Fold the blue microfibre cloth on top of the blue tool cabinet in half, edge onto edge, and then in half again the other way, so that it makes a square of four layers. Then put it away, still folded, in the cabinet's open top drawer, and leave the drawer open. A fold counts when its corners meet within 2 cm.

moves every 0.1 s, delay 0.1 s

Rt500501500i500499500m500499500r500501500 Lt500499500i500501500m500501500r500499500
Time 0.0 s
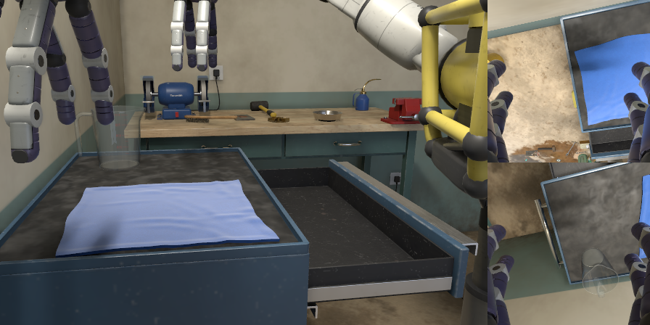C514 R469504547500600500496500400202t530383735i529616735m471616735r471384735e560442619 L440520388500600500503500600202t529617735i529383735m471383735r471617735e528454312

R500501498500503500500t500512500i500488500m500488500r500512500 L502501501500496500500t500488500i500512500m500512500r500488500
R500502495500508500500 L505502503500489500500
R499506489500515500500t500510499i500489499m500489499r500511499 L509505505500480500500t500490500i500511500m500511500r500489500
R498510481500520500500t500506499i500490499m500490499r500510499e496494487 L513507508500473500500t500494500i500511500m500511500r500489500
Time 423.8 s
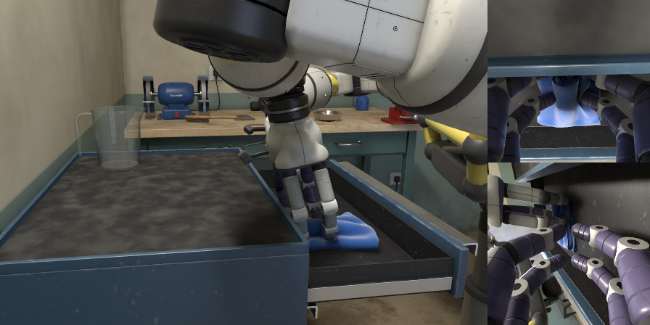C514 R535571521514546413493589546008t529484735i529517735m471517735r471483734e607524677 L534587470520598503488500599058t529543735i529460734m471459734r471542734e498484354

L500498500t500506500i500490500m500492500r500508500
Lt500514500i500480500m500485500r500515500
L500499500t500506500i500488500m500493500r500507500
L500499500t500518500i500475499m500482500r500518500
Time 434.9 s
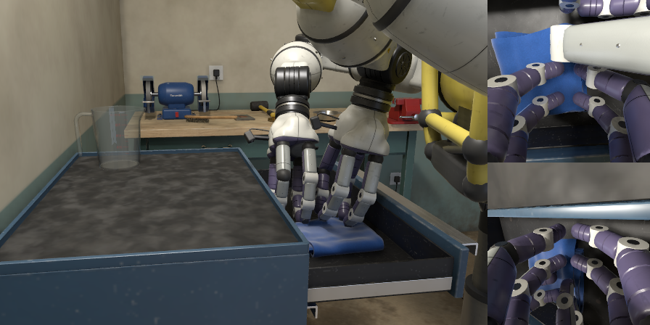C514 R527586485495582443490556582008t529484734i529517735m471515734r471483734e558498646 L551584484475597498492500600014t529520734i529480734m471480734r471520735e507454400

L500504500
R500500500 L500499500
Rm500508503
hold
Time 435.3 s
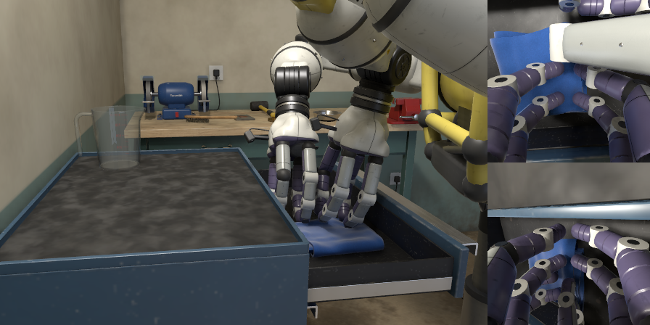C514 R527586485495582443490556582008t529484734i529517735m471516735r471483734e558498646 L551584484475597498492500600014t529520734i529480734m471480734r471520734e507455400

Lm500499501
hold
hold
R500503500m500507502 L500500500500500501500
R500505501 Lm500498500
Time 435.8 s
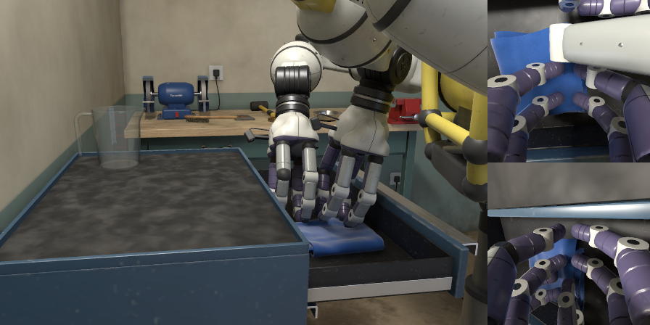C514 R527586485495582443490556582008t529484734i529517735m471517735r471483734e558498646 L551584484475597498492500600014t529520734i529480734m471480735r471520734e507454400

L500500500500500501500
R500503500 Lr500501500
Rm500509503 L501501500
L502501501m500499501r500501501
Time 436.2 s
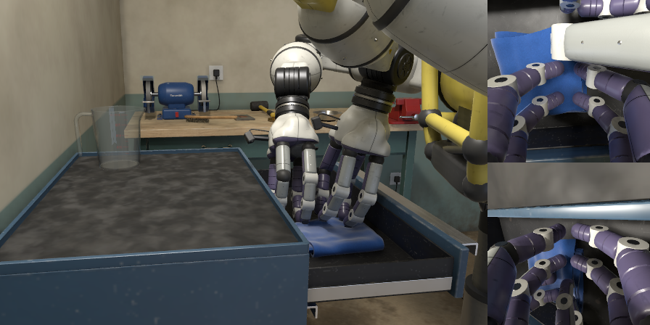C514 R527587485495582443490556582008t529484734i529517735m471515734r471483734e558498646 L551584484474596498492500600014t529520734i529480734m471480734r471520734e508454401

Rm500510503 L503501501500500499500
Rm500510504 L504500501
L504500501
Rm500510504 L505501501500500499500r500502500
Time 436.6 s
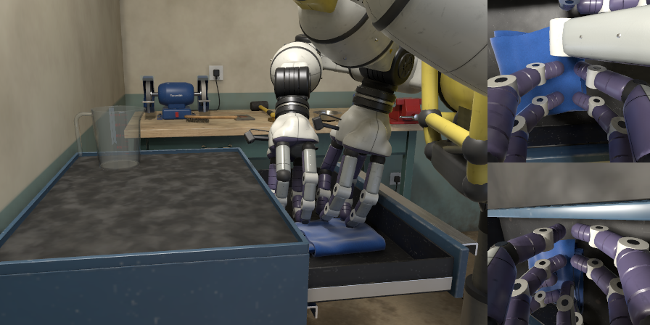C514 R527587485495582443490556582008t529484734i529517735m471516734r471483734e558498646 L553584484475597498492500600014t529520734i529480734m471479735r471520735e508454401

L505501501
Rm500510504 L505501501500500498500
Rm500511504 L505501502
L504501501
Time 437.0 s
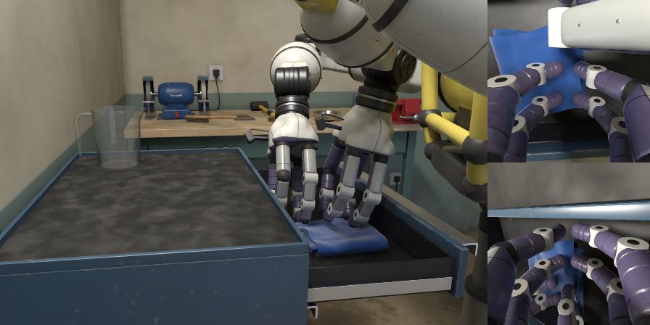C514 R527587485495582443490556582008t529484734i529517735m471516734r471483734e558498646 L555584484476597498492500600014t529520734i529480734m471479735r471521734e507455402

L503500501
L502500501m500500499
hold
hold
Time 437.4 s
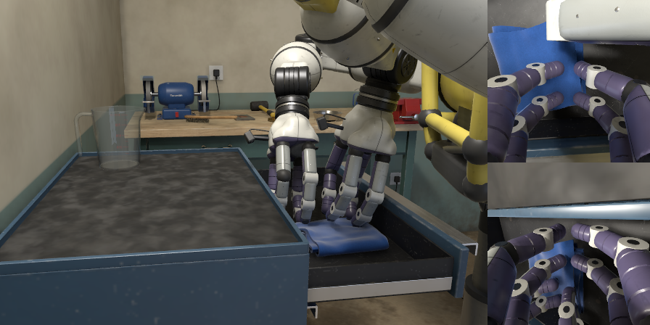C514 R527587485495582443490556582008t529484734i529517735m471516734r471483734e558498646 L556584485476597498492500600014t529520734i529480734m471479735r471521734e508455403

Rm500512505
Lm500501500r500500501
hold
R500499500
R500496500
R500494501 Lm500500501
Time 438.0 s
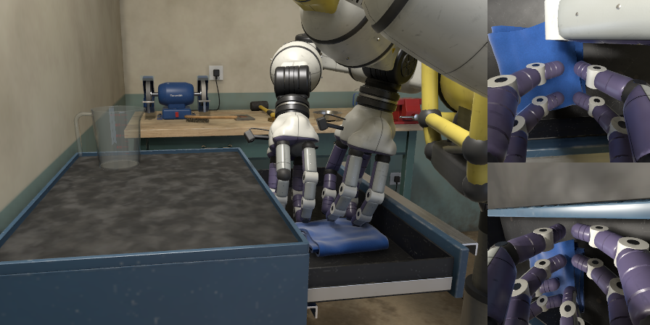C514 R527585485495582443490556582008t529484734i529517735m471519736r471483734e558498647 L556584485477597498492500600014t529520734i529480734m471480734r471520735e507455403

R500493503
R501493505m500506501
R502495506m500502500 Lr500500499
R502497504m500499499
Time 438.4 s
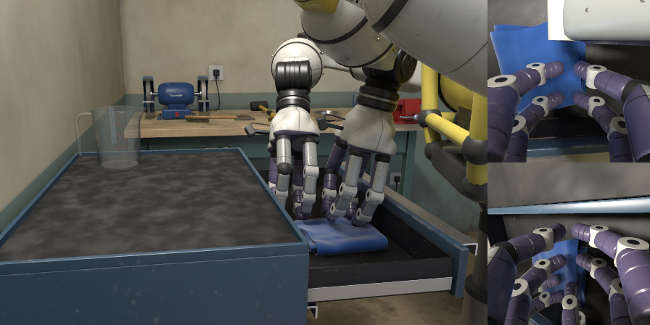C514 R527583487495582443490556582008t529484734i529517735m471526738r471483734e560497648 L556584485477597498492500600014t529520734i529480734m471480735r471520735e507455403

Rm500493497
Rm500492497
Rm500493498
hold
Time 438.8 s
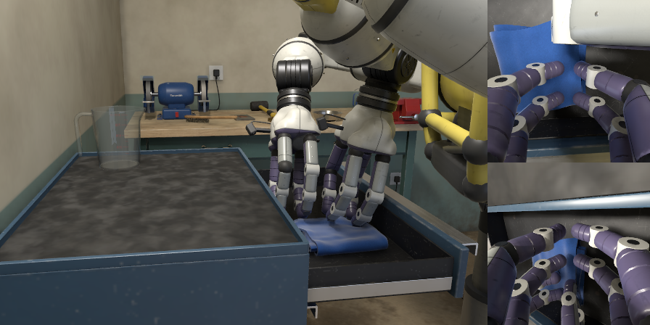C514 R527582488495582443490556582008t529484734i529517735m471519735r471483734e561497649 L556584485477597498492500600014t529520734i529480734m471480735r471520734e507455403

R500500501 L500498500m500500499
R500499501 L500495500
R500498501 L499493501499500501500r500500501
R500499501 L498494501498500502500
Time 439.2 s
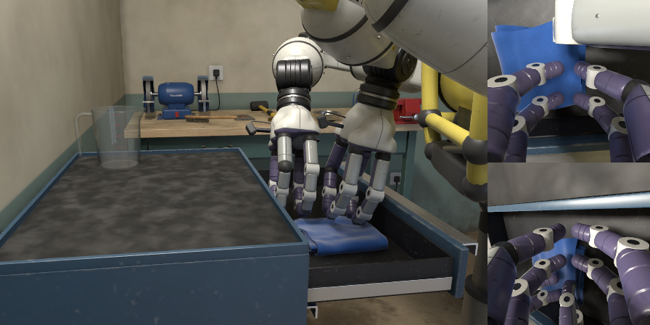C514 R527582488495582443490556582008t529484734i529517735m471517735r471483734e561496649 L556583485476597498492501600014t529520734i529480734m471480734r471520734e508454402

R500500502 L497495499497500502500
R500501502 L496496498
R500502502 L494499498498500500500
R500503501 L494501498498500500500
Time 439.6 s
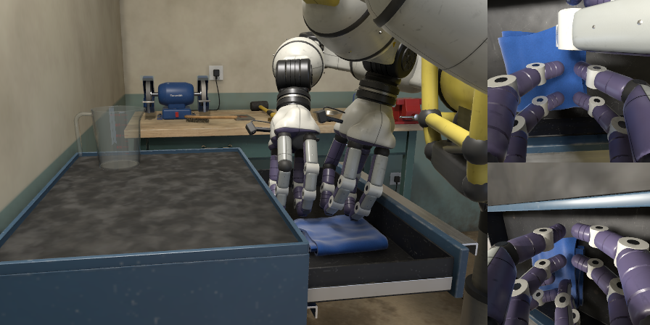C514 R527582489495582443490556582008t529484734i529517735m471517735r471483734e562497650 L554581484475597495492504600014t529520734i529480734m471480734r471520735e509453403

R500502501
hold
hold
hold
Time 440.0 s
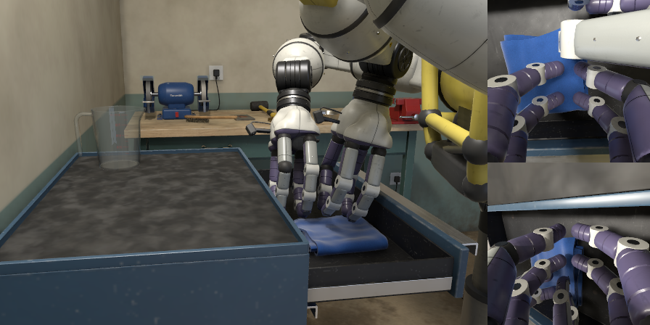C514 R527583489495582443490556582008t529484734i529517735m471517735r471483734e562497650 L553581484475596494492505600014t529520734i529480734m471480734r471520735e509453403

hold
R500502500 L500501500
R500504499 L500502500
R500505499 L500504500
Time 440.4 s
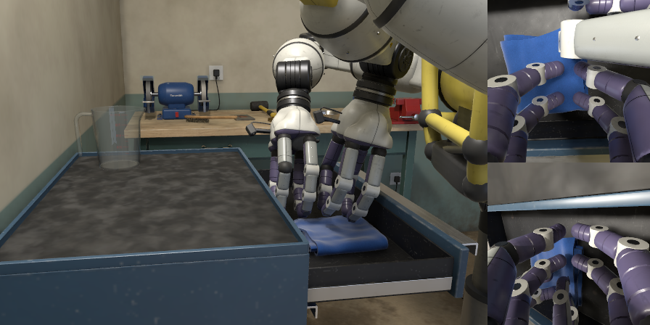C514 R527583489495582443490556582008t529484734i529517735m471517735r471483734e561498649 L553582484475596494492505600014t529520734i529480734m471480734r471520735e509453404

R500504500 L500504500
R501504500 L500503500
R501505500 L500503500
R500505500 L499503500
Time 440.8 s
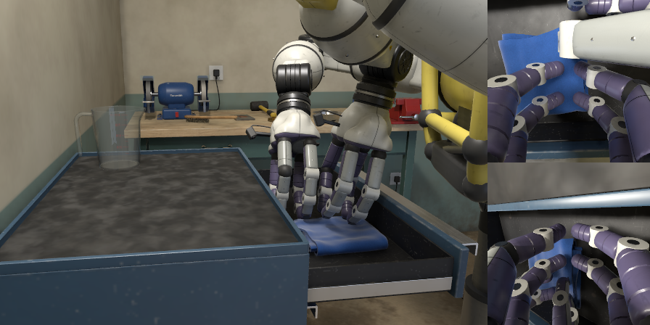C514 R528585489495582443490556582008t529484734i529517735m471517735r471483734e561499649 L553583484475596493492505600014t529520734i529480734m471480734r471520735e508454404

R500504500 L499503500
R500503500e499498498 L500502500r500500499
R500503500m500501500
L500501499
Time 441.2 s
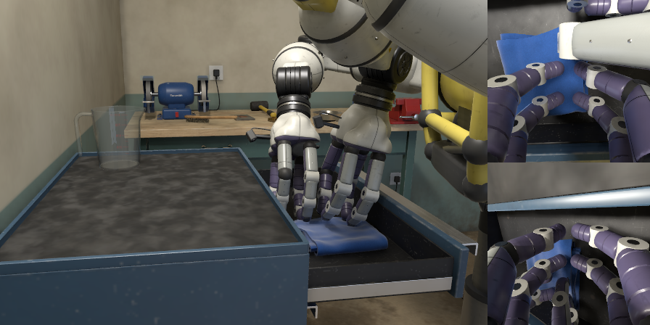C514 R528587489495582443490556582008t529484734i529517735m471515734r471483734e561498649 L553584484475596494492505600014t529520734i529480734m471480734r471520734e508454405

R500502500
R500502500m500503501 L500501500
Rm500504501 L500501500
Rm500505502 Lm500500501
Lr500500501
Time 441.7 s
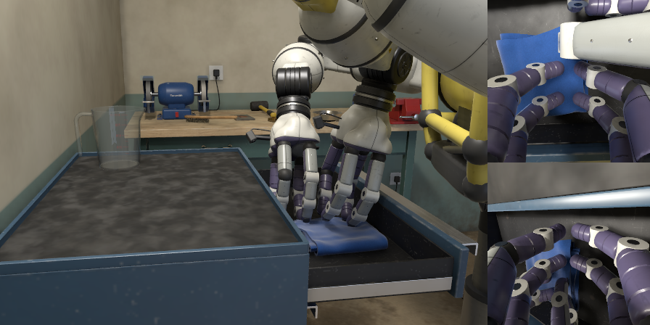C514 R528587489495582443490556582008t529484734i529517735m471514733r471483734e561499649 L553584484475597494492505600014t529520734i529480734m471480735r471520734e508455405

Rm500506502
R500501501498500502500 L500501500
R501502502496500503500m500506503 Lm500499500
R501502502495499502500m500506503
R500502502495499501500m500507503 L500501500
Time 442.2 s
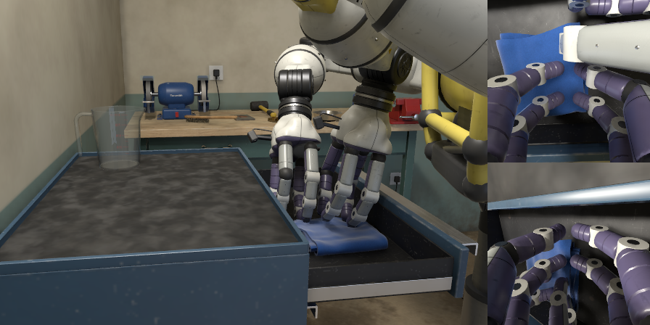C514 R528587489493579440488559579008t529484734i529517735m471514733r471483734e564501652 L553584484475597494492505600014t529520734i529480734m471480735r471520735e508455404

R499503501496500501500m500508503
R500503501497500500500 L500502500
R500502500498500500500m500509504 L501501500499500500500r500501500
Rm500510504 L502501500
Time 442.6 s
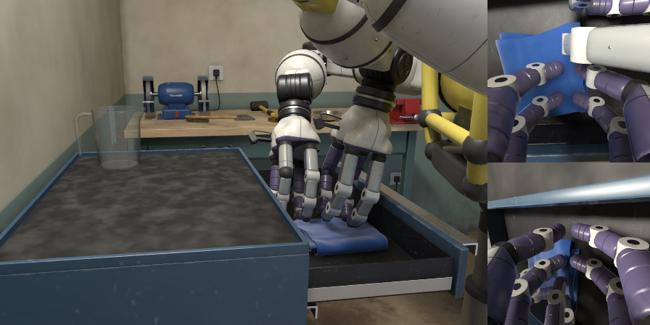C514 R528587489494577436488563577008t529484734i529517735m471514733r471483734e566504655 L553585484475597493492505600014t529520734i529480734m471480734r471520735e508455405

L503501501500500499500
Rm500511504 L504501501
L504501501500500498500
Rm500512504 L505501502500500498500
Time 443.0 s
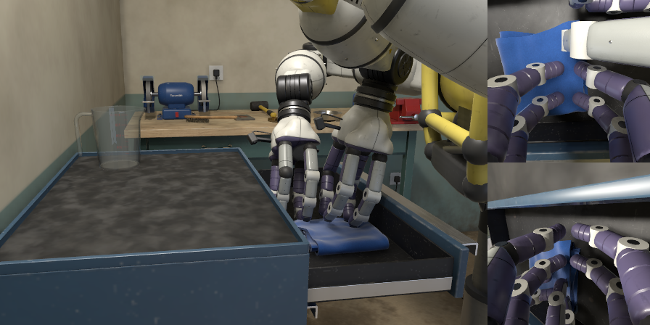C514 R528587489494577436488563577008t529484734i529517735m471514734r471483734e566504655 L554585484476597493492505600014t529520734i529480734m471480734r471520734e508455405

L504501502500500498500
L504501502
Rm500512504 L504501502500500498500
Rm500513505 L504501501
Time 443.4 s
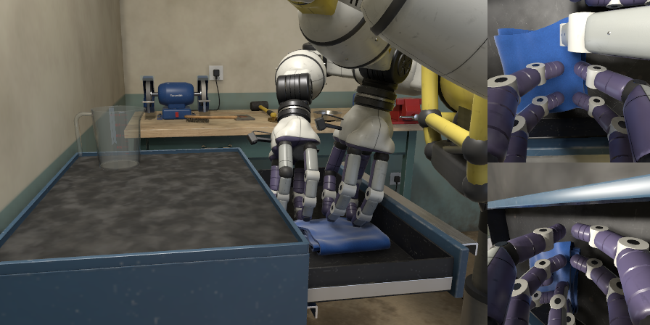C514 R528587489494576436488563577008t529484734i529517735m471515734r471483734e566504655 L556585485478597493492505600014t529520734i529480734m471480735r471520734e507456405

L503501501
Lr500502501
Rm500514505 L502501501500500499500
hold
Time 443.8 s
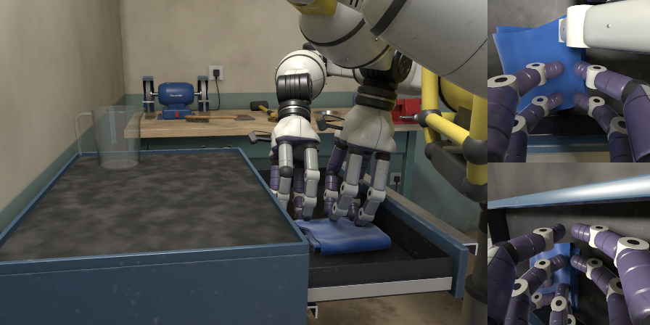C514 R528587489494576436488563577008t529484734i529517735m471515734r471483734e566504655 L557585485479598493492505600014t529520734i529480734m471480735r471520734e507457406

Lr500502501
Rm500514505 Lm500499501
Rm500515505
L500502500
hold
L500503500m500499500r500503501
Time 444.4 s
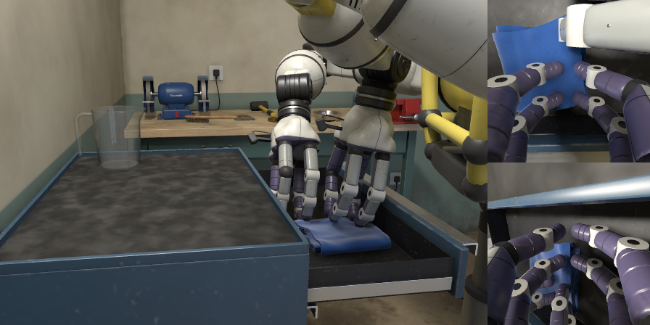C514 R528587489494576436488563577008t529484734i529517735m471516734r471483734e566504655 L557585485480598493492505600014t529520734i529480734m471480735r471520734e507457405

hold
Rm500516505 L501503500
hold
L500501500
Rm500516505 L500499500e502495500
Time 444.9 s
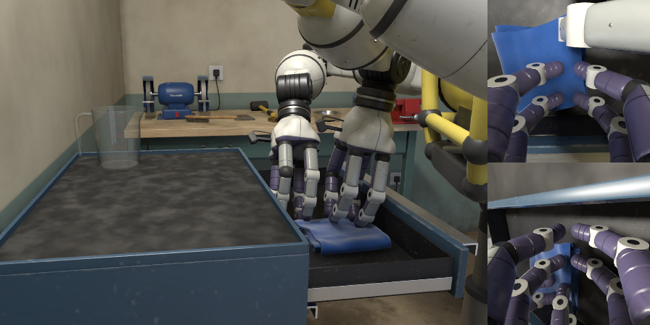C514 R528587489494576436488563577008t529484734i529517735m471516734r471483734e566504655 L557585485480598493492505600014t529520734i529480734m471480735r471520734e507457405

L501497500
Rm500517505 L501496501
L500495501
L499494501
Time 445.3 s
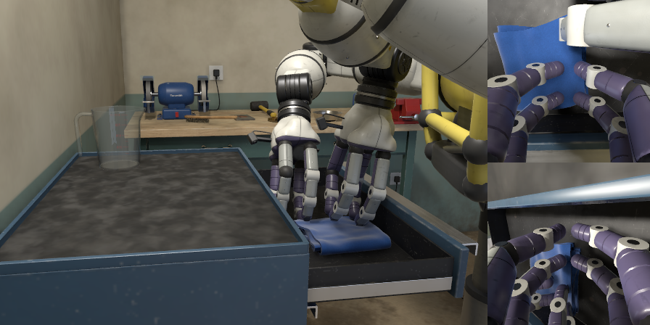C514 R528587489494576436488563576008t529484734i529517735m471516734r471483734e566504655 L557584485480598493493505600014t529520734i529480734m471479735r471521735e508455405

L497494499500500502500m500501500
L495495498500500503500m500501500r500499500
Rm500517505 L494497498500500504500
L493500498500500503500r500498499
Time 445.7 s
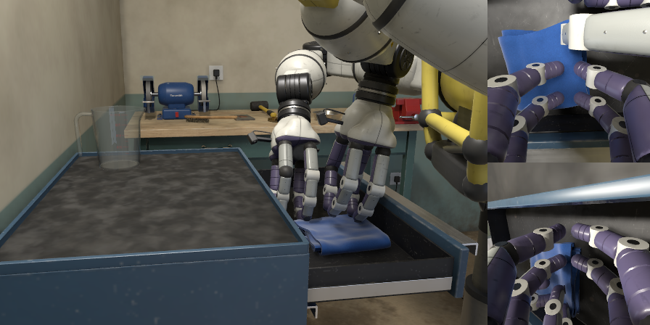C514 R528587489494576436488563576008t529484734i529517735m471516734r471483734e566504655 L555581484476597493492505600014t529520734i529480734m471480735r471522735e509453405

L494503498
L496505499499500501500
L498505500
L500504500
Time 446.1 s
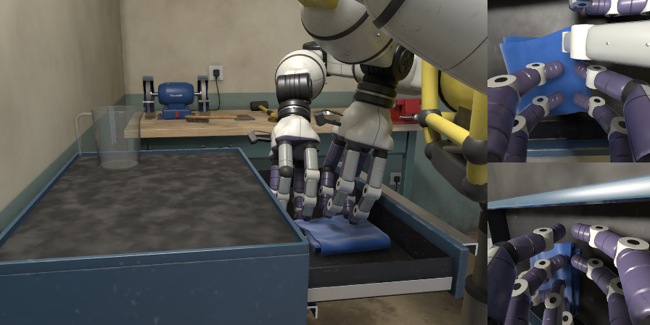C514 R528587489494576436488563576008t529484734i529517735m471516734r471483734e566504655 L554583484475596493492505600014t529520734i529480734m471480735r471520734e509453405

L499502500
L499501500
hold
hold
L499501502498500499500
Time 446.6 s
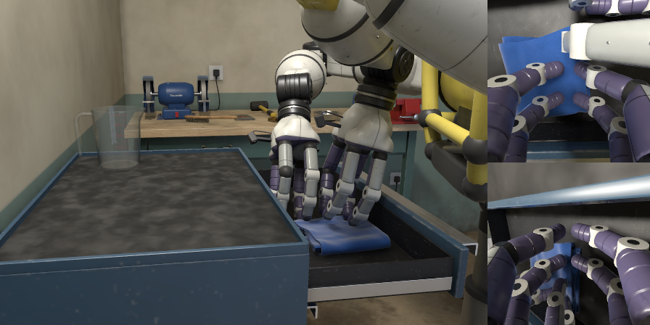C514 R528587489494576436488563576008t529484734i529517735m471516734r471483734e566504655 L554584484474596493492506600014t529520734i529480734m471480735r471520734e509454406

Rm500517505 L499501504495500499500
L499501505492500499500
Rm500517506 L500501505491500499500r500500501
L501501503494500499500
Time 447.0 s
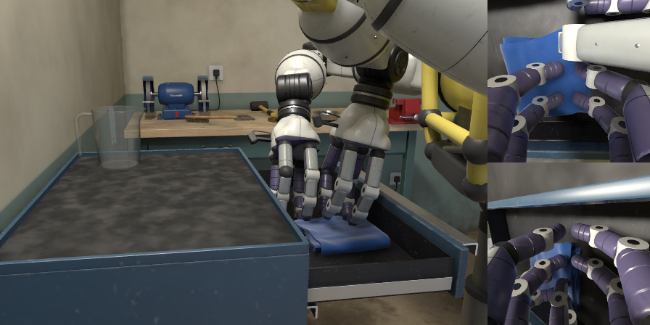C514 R528587489494576436488563577008t529484734i529517735m471517734r471483734e566504655 L553584485476596485492514599015t529520734i529480734m471480735r471520734e510455412

L501501502498500499500
L502501501r500501500
L503501501501500499500
L504501502500500498500
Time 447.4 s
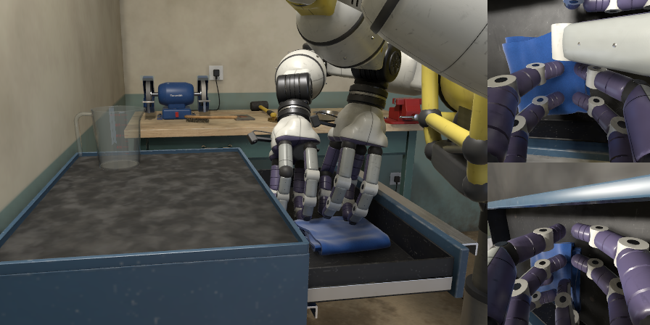C514 R528586489494576436488563577008t529484734i529517735m471517735r471483734e566504655 L554584486477596481493517598015t529520734i529480734m471480735r471519735e510456414

Rm500518505 L504500501500500498500
L504500501500500498500r500502501
L504501502
L503501502500499498500r500502501
